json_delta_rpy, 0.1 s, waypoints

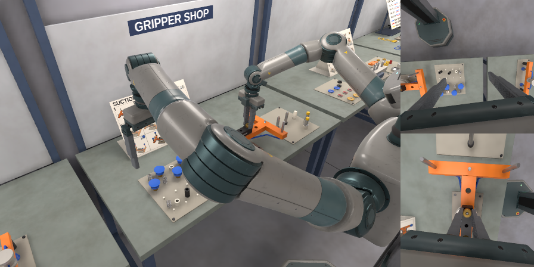R 643 -125 140, 0 0 -100, -98 18 0, 25. L 544 472 376, 0 0 -100, 0 100 0, 128. Base. Camera 9 785 887, 59 -55 -59, -69 -73 -2

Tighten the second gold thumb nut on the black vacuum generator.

{"right": {"position": {"x": -0.4, "y": -0.3, "z": 0.2}, "rotation": {"roll": 0.0, "pitch": 0.1, "yaw": 17.3}, "grip": 0.30}, "left": {"position": {"x": 0.0, "y": 0.2, "z": -0.1}, "rotation": {"roll": 0.0, "pitch": -0.1, "yaw": 0.0}}, "base": {"forward": 0.0, "left": 0.1, "turn_left": 0.0}}
